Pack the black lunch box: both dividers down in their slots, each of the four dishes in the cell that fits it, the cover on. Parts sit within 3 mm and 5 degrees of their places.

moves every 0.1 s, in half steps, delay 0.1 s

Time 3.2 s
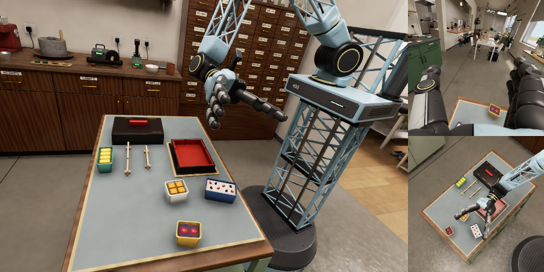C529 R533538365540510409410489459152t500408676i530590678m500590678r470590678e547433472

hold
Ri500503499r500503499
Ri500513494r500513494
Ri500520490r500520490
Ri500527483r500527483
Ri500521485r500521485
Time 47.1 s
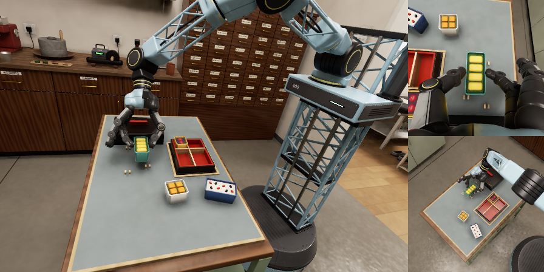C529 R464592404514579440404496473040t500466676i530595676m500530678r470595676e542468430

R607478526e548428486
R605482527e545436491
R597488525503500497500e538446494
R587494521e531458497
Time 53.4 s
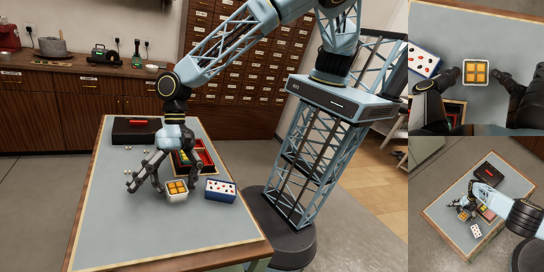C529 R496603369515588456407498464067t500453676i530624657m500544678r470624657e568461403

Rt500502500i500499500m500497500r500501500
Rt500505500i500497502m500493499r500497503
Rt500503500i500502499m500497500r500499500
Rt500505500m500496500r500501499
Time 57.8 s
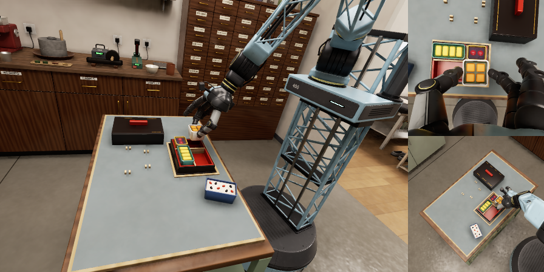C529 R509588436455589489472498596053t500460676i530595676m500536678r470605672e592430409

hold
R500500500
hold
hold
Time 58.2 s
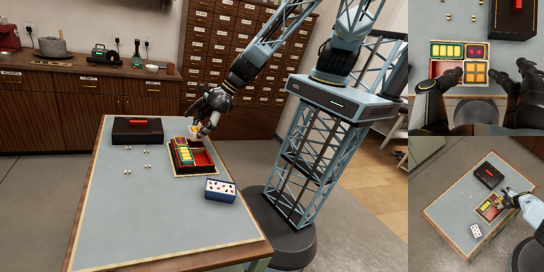C529 R509589436455589490474498597053t500460676i530595676m500536678r470605672e592431408

hold
R502500500501498504500
R502504500501498506500
R502514498501500506500
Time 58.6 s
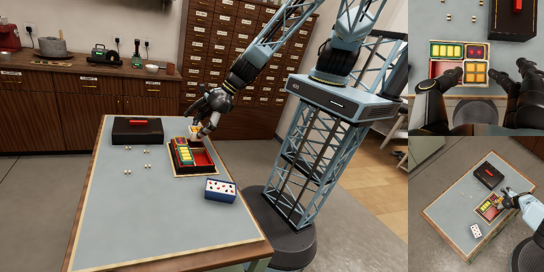C529 R509589436453588490473497596053t500460676i530595676m500536678r470605672e592432406

R500524500501500504500
R500530502
R500532500500500502500
R502532500
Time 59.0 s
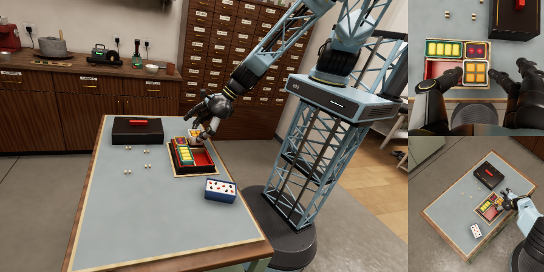C529 R509594436451587490473496596053t500460676i530595676m500536678r470605672e593439400

R500532500
R500526500
R500520500
R502510500
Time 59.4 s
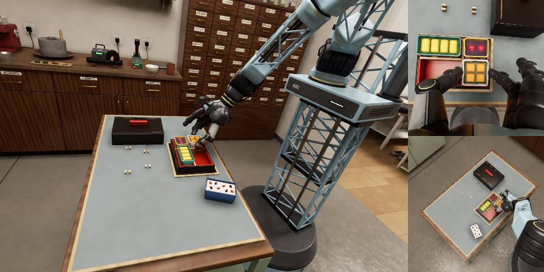C529 R509601436451586490473496596053t500460676i530595676m500536678r470605672e591447395

hold
hold
Rt500505499m500492499r500501499
Rt500501500m500499500r500501500
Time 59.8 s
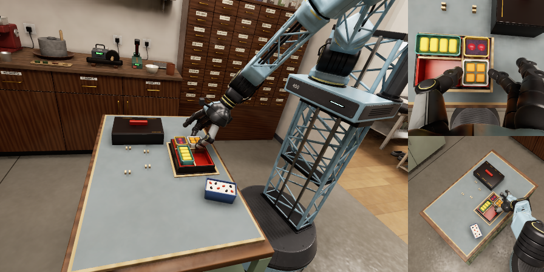C529 R509601436451586490474496596053t500460676i530595676m500536678r470605672e590448394

Rt500499500m500501500r500501500
Rt500499500
Rt500499500
Rt500498500m500501500
Rt500496500m500503500
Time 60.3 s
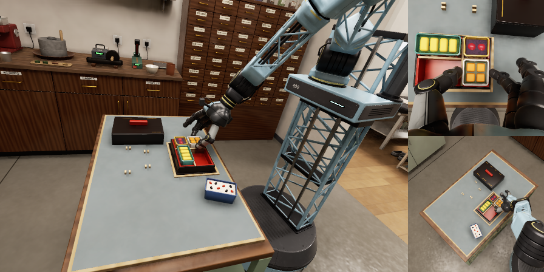C529 R509601436451586490473496596058t500458676i530595676m500539678r470605673e590449394

hold
Rt500498500i500509496m500503500r500507496
Ri500517491r500508495
R500492498500498500500i500517490r500513491
R501478496500494500500i500516489
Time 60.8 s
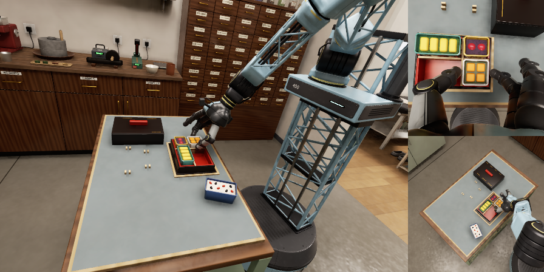C529 R509601436451586490473496596063t500455676i530603672m500542678r470609670e590449394

R504466491500486500500i500514489r500507494
R505464485500478500500i500511492r500505496
R507468479500470500500t500497500m500504500r500505496
R508474475500464498500t500494500i500503498m500506500
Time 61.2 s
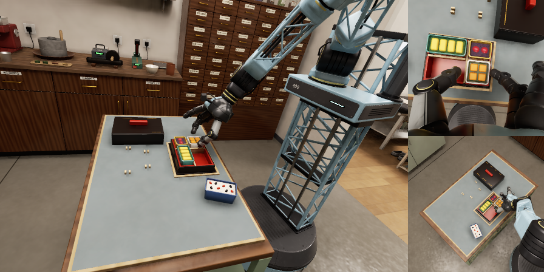C529 R510596434452586486464495593064t500455676i530622659m500542678r470616664e592443397

R508480473500460498500r500505495
R508482473498460500500r500505496
R508486471498460500500r500505496
R508490471498462498500m500501500
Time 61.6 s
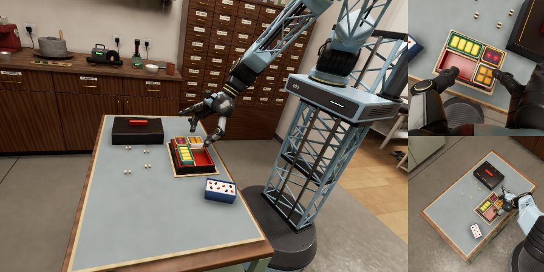C529 R512591428458587473440495580074t500450676i530624658m500547678r470620661e592438400

R508492473500462498500i500501499r500503497
R508492473500460498500r500501499
R508492471498460500500
R508494471498460498500
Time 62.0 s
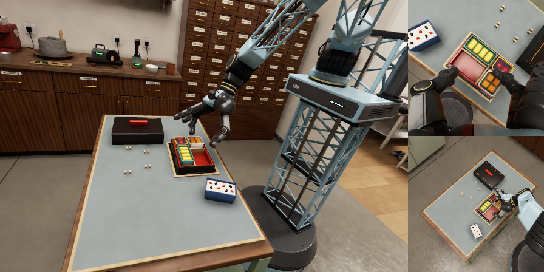C529 R514589422468587463420495560075t500450676i530623658m500548678r470625657e590437403

R508496471500462498500
R508496471500462498500i500502498
R508498471498460500500
R506498471498460500500
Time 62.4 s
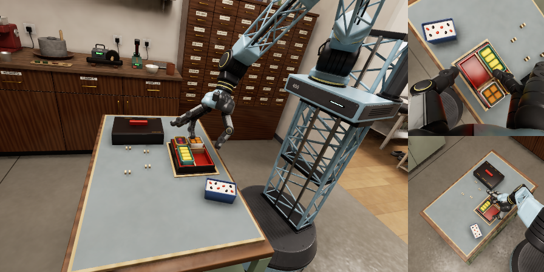C529 R516588415480587456406496535075t500449676i530623658m500548678r470625657e588437405

R506498471500462498500
R508498471500462498500e493512494
R508500471500460500500e494516490
R508502471500460500500e492516492
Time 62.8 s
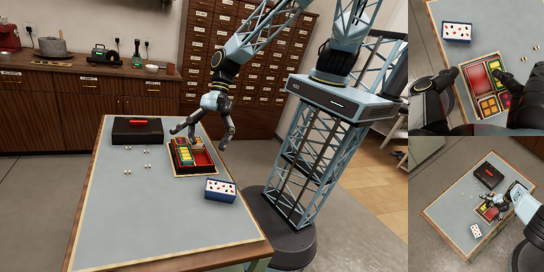C529 R518588409494587452400496506075t500449676i530623659m500548678r470625657e585439405

R506500471500462500500e491514494
R506500471500462498500e493516492
R509502469500460498500e494518490
R509504469500460500500e496518491
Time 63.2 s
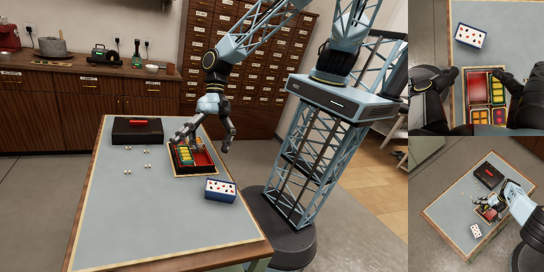C529 R520588403508588452403496477075t500449676i530623659m500548678r470625657e584442403

R509504469500462500500e496516489
R509504469500462500500e496518489
R507504467500462500500e497520487
R507504469500462500500e499522485
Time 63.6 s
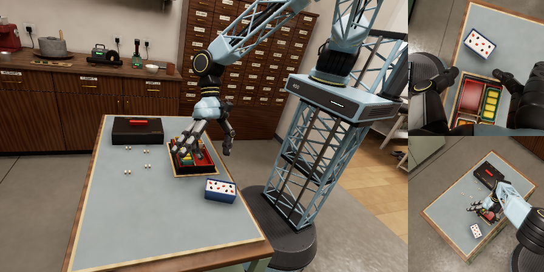C529 R522589396521588457413496450075t500449676i530623659m500548678r470625657e584445401

R507504469500460500500
R509504469500460500500
R509506467500462500500
R509508467500462500500e504524482
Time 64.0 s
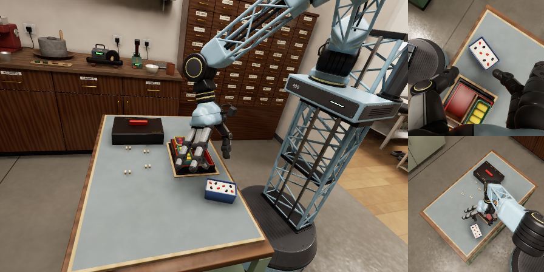C529 R524590390532588465431497427075t500449676i530623659m500548678r470625657e583450398

R509508467502462500500e507528479
R509510467502462500500e507526479
R509510467500462500500e504526482
R509512469500462500500e504526482
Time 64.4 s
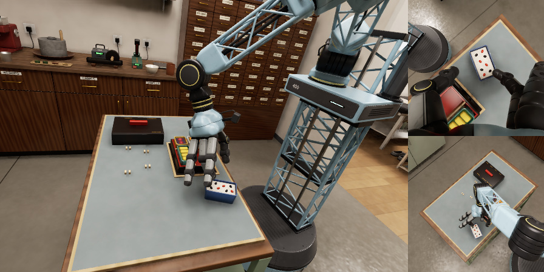C529 R526591383541588476455497411075t500449676i530623659m500548678r470625657e585455394

R508514471500462500500e506526483
R508514471500466500500e506526483
R509516477500474500500
R505516485500482500500
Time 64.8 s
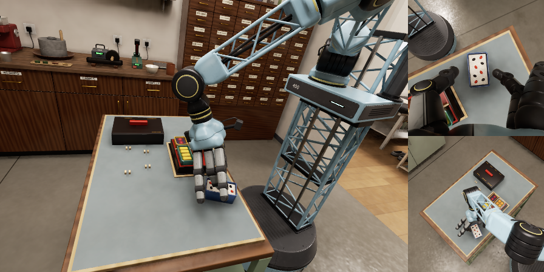C529 R528594377546588488480497402075t500449676i530623659m500548678r470625657e585460390

R502512492500490500500
hold
R500502500
R500500500500500502500
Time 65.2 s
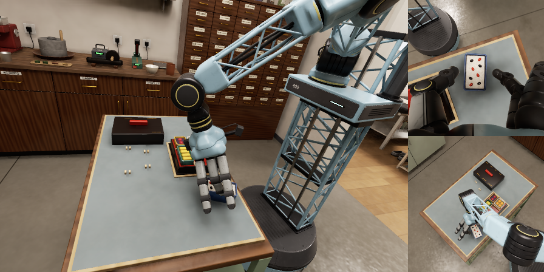C529 R529597375547588493489498401075t500449676i530623659m500548678r470625657e586463389

hold
hold
hold
R500512500
